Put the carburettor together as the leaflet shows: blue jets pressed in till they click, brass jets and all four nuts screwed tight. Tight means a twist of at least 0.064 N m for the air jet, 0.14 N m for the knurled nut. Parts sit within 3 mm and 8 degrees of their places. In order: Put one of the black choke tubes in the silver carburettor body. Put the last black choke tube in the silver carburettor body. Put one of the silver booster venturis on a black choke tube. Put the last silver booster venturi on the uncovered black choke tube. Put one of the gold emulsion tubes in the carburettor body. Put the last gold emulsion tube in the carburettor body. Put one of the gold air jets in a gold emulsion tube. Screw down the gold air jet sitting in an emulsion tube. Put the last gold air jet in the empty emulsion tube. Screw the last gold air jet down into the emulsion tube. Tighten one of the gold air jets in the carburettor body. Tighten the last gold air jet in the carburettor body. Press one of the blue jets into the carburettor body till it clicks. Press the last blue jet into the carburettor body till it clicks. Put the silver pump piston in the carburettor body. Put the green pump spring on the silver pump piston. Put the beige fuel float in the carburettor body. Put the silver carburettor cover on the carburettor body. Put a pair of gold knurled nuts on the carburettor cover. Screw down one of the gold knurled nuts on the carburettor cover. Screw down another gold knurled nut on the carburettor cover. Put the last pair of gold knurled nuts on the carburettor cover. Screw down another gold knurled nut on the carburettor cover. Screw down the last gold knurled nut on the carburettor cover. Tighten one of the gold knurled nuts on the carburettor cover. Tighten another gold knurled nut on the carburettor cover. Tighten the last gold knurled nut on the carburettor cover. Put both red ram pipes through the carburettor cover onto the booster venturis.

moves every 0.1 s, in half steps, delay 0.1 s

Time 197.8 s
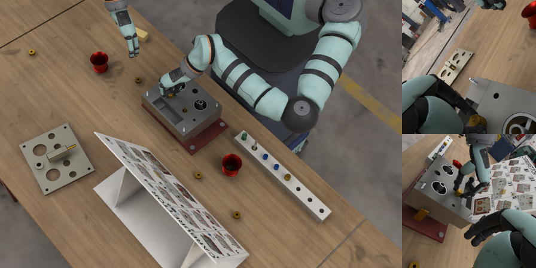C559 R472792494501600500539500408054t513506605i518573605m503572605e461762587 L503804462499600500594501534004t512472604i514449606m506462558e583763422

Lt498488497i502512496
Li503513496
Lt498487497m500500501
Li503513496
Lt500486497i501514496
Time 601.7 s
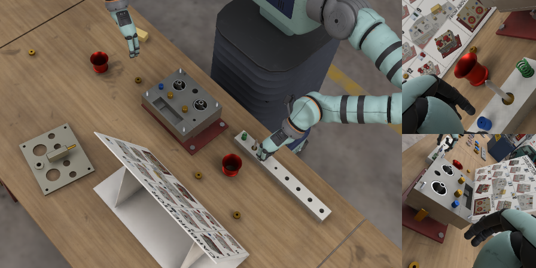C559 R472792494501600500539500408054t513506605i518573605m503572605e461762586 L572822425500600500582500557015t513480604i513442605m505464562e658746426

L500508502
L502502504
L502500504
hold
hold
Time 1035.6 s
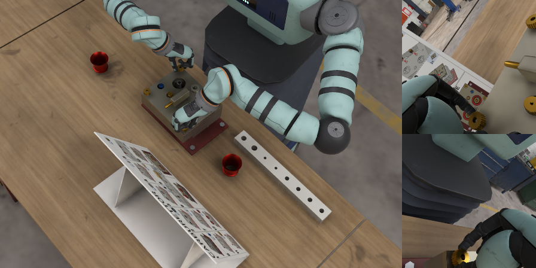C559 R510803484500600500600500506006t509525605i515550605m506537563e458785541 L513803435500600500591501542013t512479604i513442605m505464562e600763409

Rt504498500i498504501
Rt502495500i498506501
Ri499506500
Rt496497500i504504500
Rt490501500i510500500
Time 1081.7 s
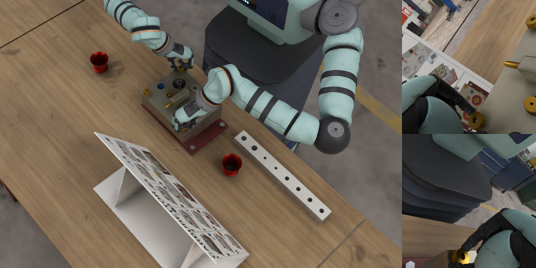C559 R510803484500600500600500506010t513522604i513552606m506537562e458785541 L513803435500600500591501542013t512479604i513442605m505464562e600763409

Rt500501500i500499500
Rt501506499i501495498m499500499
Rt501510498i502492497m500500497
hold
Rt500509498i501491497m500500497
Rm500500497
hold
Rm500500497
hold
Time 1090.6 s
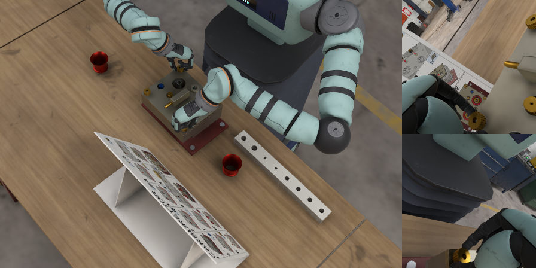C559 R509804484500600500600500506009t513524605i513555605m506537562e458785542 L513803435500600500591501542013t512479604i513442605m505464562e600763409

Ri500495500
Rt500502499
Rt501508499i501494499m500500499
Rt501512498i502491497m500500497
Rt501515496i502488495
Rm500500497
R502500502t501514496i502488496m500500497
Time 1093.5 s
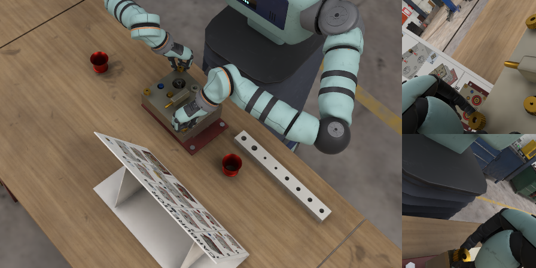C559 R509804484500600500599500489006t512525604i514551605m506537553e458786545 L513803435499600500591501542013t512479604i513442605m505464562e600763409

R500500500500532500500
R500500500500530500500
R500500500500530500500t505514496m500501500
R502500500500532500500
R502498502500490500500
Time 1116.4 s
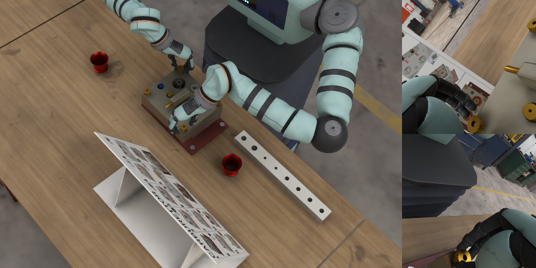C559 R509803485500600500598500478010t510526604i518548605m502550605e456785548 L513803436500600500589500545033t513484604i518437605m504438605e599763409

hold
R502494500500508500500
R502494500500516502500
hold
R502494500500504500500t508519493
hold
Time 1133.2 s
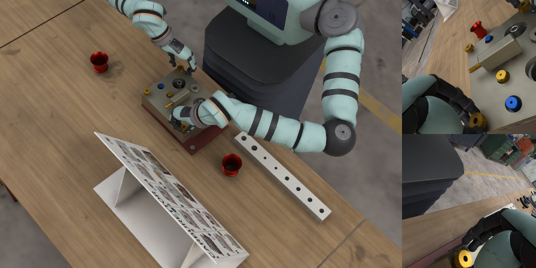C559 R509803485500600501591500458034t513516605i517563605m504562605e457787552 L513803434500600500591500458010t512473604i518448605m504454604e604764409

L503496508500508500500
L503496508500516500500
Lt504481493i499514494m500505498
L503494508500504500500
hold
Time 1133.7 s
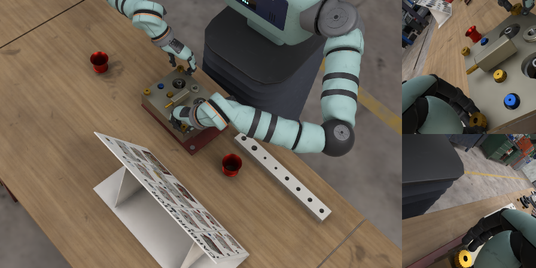C559 R509803485500600501591500458034t513516605i517563605m504562605e457787552 L513803434500600500588501452010t512473604i517448605m504454604e603764409

hold
L503496508500508500500
L503496508500514500500
L503494508500512500500
hold
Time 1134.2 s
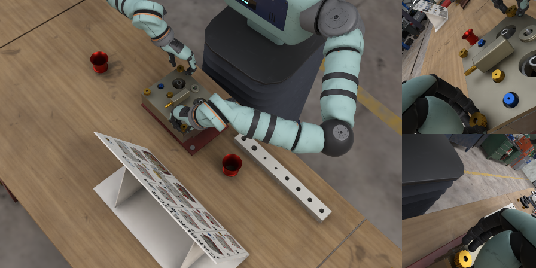C559 R509803485500600501591500458034t513516605i517563605m504562605e457787552 L513803434500600500584501446010t513474604i517448605m504455604e603765409

hold
L505494510500508500500m500503499
L505494510500514500500
L505494510500510500500
hold
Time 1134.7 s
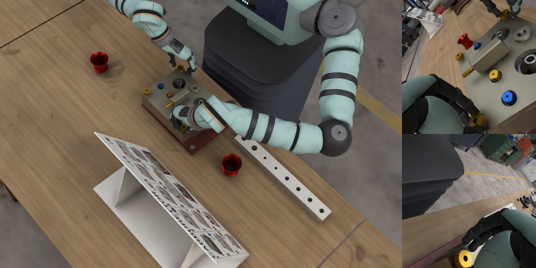C559 R509803485500600501591500458034t513516605i517563605m504562605e457787552 L513803434500600500580500440010t514474604i517448605m503455605e602765409

hold
L505494510500510500500
L505494512500516500500
hold
L505494512502504500500
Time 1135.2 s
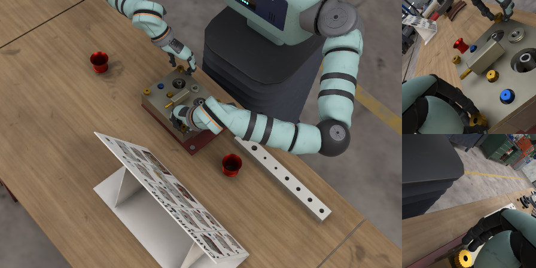C559 R509803485500600501591500458034t513516605i517563605m504562605e457787552 L513803434499600500576500435010t514474604i517448605m503455605e601765410

Lt501481492i500515494
hold
L505494512500502500500
L505494510500510500500
L505494510500516500500
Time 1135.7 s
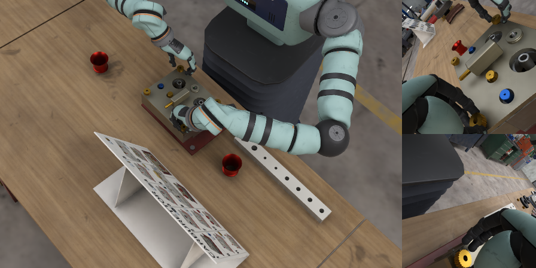C559 R509803485500600501591500458034t513516605i517563605m504562605e457786552 L513803434499600500575501434009t513473604i518448605m503455605e600765410

hold
hold
L505494510500510500500
L505494510500516500500
L505494510500512500500
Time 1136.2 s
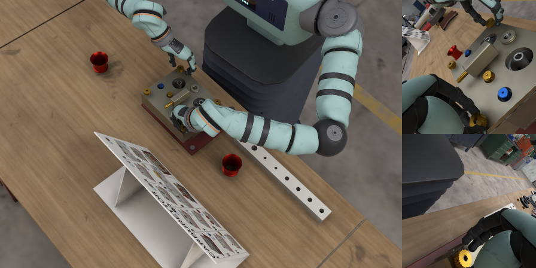C559 R509803485500600501591500458034t513516605i517563605m504562605e457786552 L513803434499600500568501427009t514473604i518448605m503455605e599766410

hold
Lt500481493m501501499
hold
hold
L505494508500508498500
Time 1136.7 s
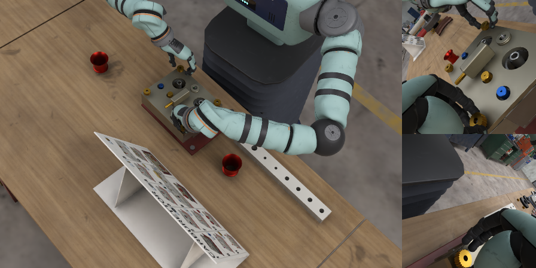C559 R509803485500600501591500458034t513516605i517563605m504562605e457787552 L512803434499600500566501425009t514474604i518448605m503455605e598766410

L505494508500516498500
L505494508500512500500
L505494508
hold
hold
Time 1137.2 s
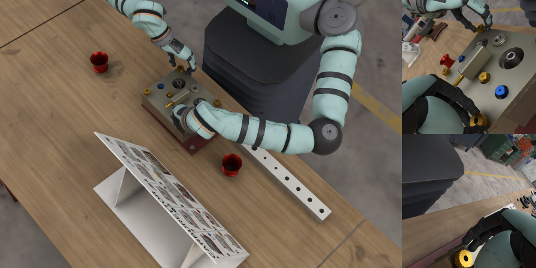C559 R509803485500600501591500458034t513516605i517563605m504562605e457787552 L512803434499600500560501420010t514474604i518449605m503454605e597766410

L505494508500510500500
L505494506500516500500
Lt499480493i499514495m500505498
L505494506500504500500
hold
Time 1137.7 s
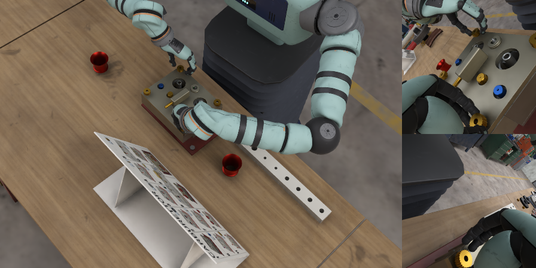C559 R509803485500600501591500458034t513516605i517563605m504562605e457787552 L513803434499600500555501416010t514474604i517449605m503453605e595766411

hold
L505494506500508500500
L505494506500514500500
L505494506500512498500
hold
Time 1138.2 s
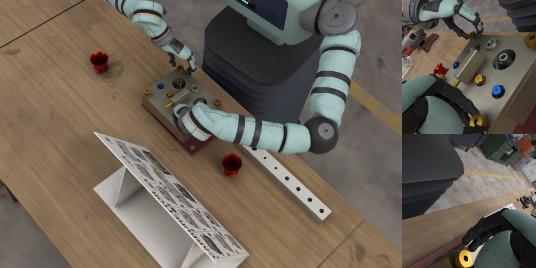C559 R509803485500600501591500458034t513516605i517563605m504562605e457787552 L513803434500600501549501413010t514474604i517448605m503454605e594765411

hold
L503494506500508500500
L503494506500514500500t498480492m501503498
L503494506500512500500
hold
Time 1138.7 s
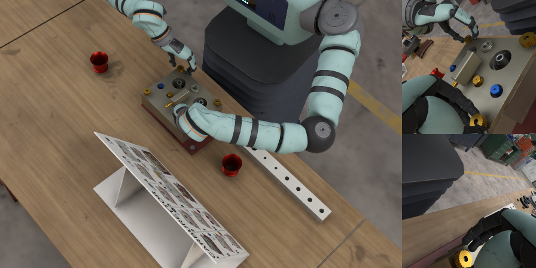C559 R509803485500600501591500458034t513516605i517563605m504562605e457787552 L512803434500600501543501410010t514474604i517449605m503454605e592765412

hold
L505494506500504500500t497476490i500516493m500504498
L504494504500508500500t498474488i500519492m500505498
Lt498473488
Li501519491
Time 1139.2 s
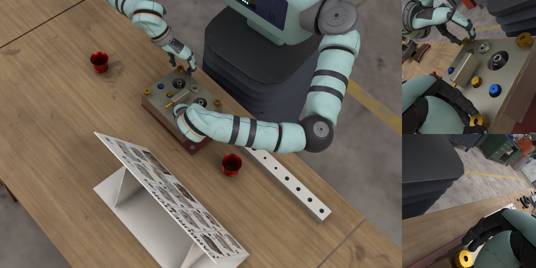C559 R509803485500600501591500458034t513516605i517563605m504562605e457787552 L512803434500600501540501408010t514474604i515449605m503454605e591765412

Li501520491
L502494504498502500500
L502494504i496513494m501506497
L502496504500508500500i494510495m501507496
L502496504500514500500
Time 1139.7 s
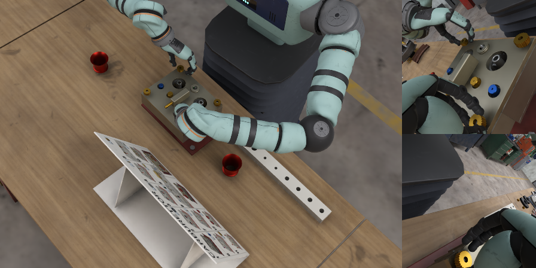C559 R510803485500600501591500458034t513516605i517563605m504562605e457787552 L513803434500600501537501407008t513473604i521452604m503453605e591765412

Li496514494m501508496
hold
hold
L500496504500508500500
L500496504500514500500
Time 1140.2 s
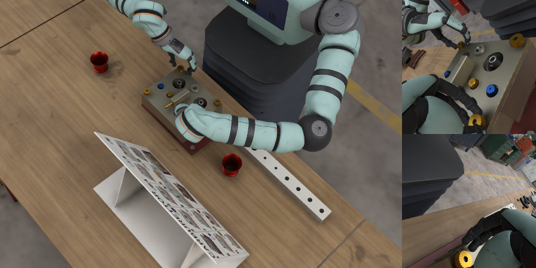C559 R510803485500600501591500458034t513516605i517563605m504562605e457787552 L513803434500600501532501405008t513473604i521451604m502453605e590765412

L500496504500510500500
hold
hold
L500494504498508500500t499474488i496515493
L500494504498514500500
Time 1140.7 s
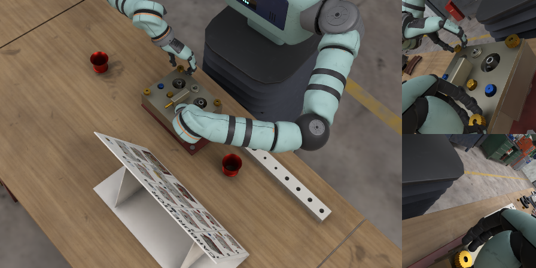C559 R510803485500600501591500458034t513516605i517563605m504562605e457787552 L513803434500600501526501403008t514473604i521451605m502453605e588765413

L500494504500510500500
hold
hold
L500496504500508500500
L500496504500514500500i496516492
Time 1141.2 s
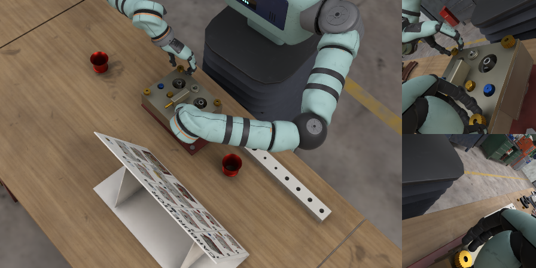C559 R510803485500600501591500458034t513516605i517563605m504562605e457787552 L513803434500600501520501402008t515473604i521451605m503454605e587764413

hold
L502496504498504500500
hold
hold
L502494504500508500500
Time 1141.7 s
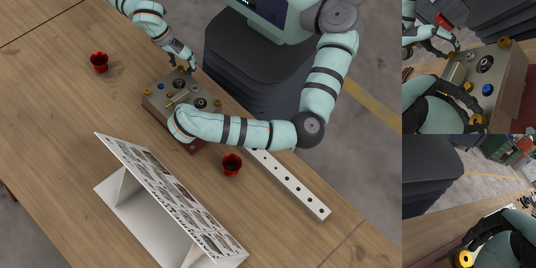C559 R509803485500600501591500458034t513516605i517563605m504562605e457787552 L513803434500600500516500401008t516473604i522451604m503454605e586764413

L502494502500514500500
L502494504500510500500
Lt496474488i494517492m502508496
hold
hold
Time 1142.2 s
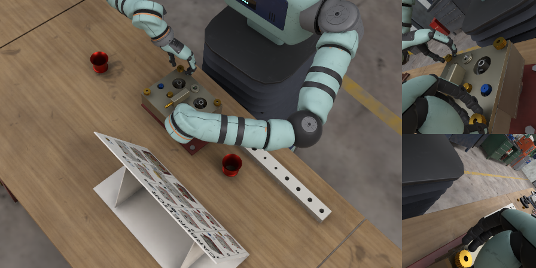C559 R509803485500600501591500458034t513516605i517563605m504562605e457787552 L512803434500600501510501401008t516473604i523451604m504453605e584764414

hold
Lm500507497
hold
hold
Li494518492m501508496
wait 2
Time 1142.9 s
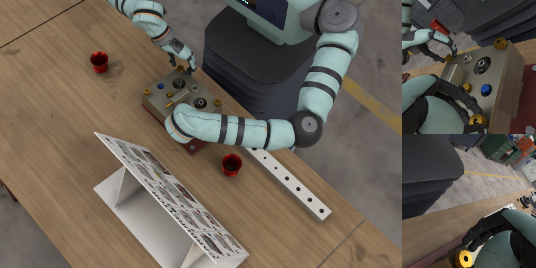C559 R509803485500600501591500458034t513516605i517563605m504562605e457787552 L513803434500600501510501401008t515473604i520450605m503453606e584764414

hold
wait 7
L502496502500508500500
L502494502500514500500
hold
L502496504498504500500t495474488i497519491m501507496
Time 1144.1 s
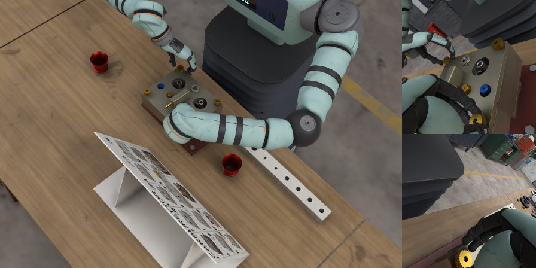C559 R509803485500600501591500458034t513516605i517563605m504562605e457787552 L513803434500600501504501400009t516473604i519450605m503453606e583763414

hold
Lm501508495
hold
hold
Li494519491
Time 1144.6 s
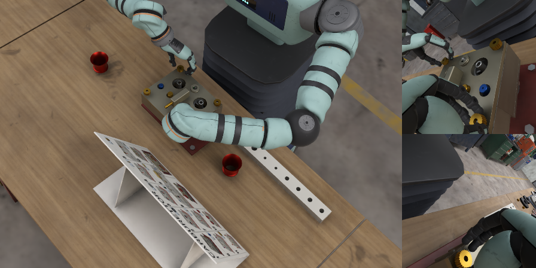C559 R509803485500600501591500458034t513516605i517563605m504562605e457787552 L512803434500600500504500400008t515473604i523451604m504453605e583763414

hold
hold
L502494502i499518492m501507497
hold
hold
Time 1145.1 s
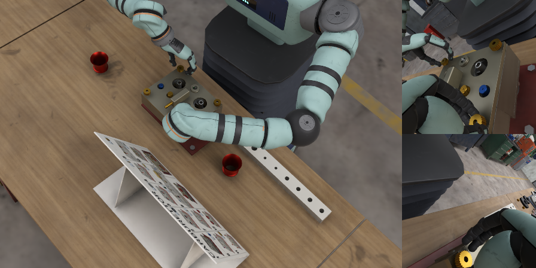C559 R509803485500600501591500458034t513516605i517563605m504562605e457787552 L513803434500600500503500400010t515473604i518449605m504453606e583763414

Lt494474488m500510495
hold
hold
Li497519491m501510494
hold
hold
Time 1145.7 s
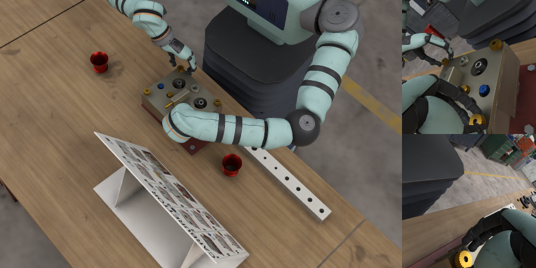C559 R509803485500600501591500458034t513516605i517563605m504562605e457787552 L513803434500600500504500400007t514473604i523452604m503453605e583763414

Li493518491
L502496502500500500500t502475488i493510495m502509495
hold
hold
Li496514493
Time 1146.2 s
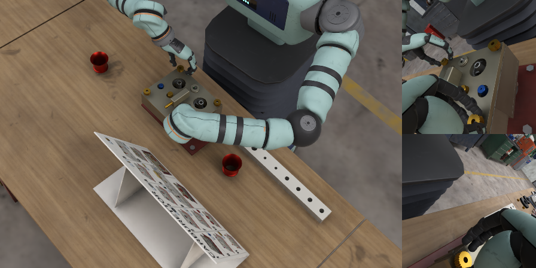C559 R510803485500600501591500458034t513516605i517563605m504562605e457787552 L513803434500600500504500400007t515470603i521451605m502450606e583763414

hold
Lt501480491i496513494m502510495
Lt499492497i498505498m501501498
L502496504t497507501i499494500m500491500
Lt496512501i500490500m500488500
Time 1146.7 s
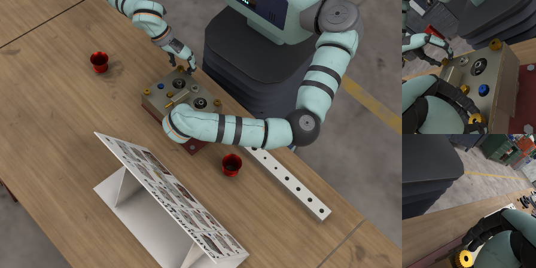C559 R509803485500600501591500458034t513516605i517563605m504562605e457787552 L513803434500600500504500400012t516473604i518447605m503449605e583763414

Lt496513501i500489500m500487500
Lm501492500
Lt499503500i500497500
Lm501499500
Li500501500
Lm500501500
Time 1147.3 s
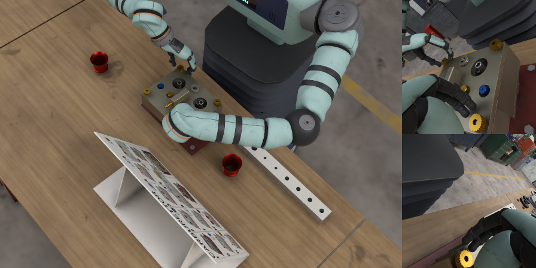C559 R509803485500600501591500458034t513516605i517563605m504562605e457787552 L513803434500600500504500400034t512484604i518438605m504437605e583763414

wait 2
R500496498 L502490502
R497494494 L502482504
L502476504
R500496496 L504474504
L507478507500496500500
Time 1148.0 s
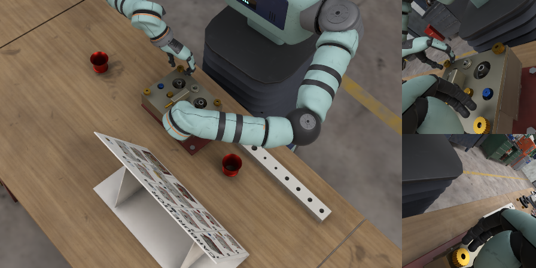C559 R509803484500600501591500458034t513516605i517563605m504562605e456786551 L513799435500600500504500400034t512484604i518438605m504438605e583761414

R502496500500498502500 L509486509500490500500
R502496500500494502500 L513492513500484500500
R502496500500492500500 L518496514502478500500
R502496502500492500500 L520496518502476500500
R502498502500492500500 L522496518500476500500
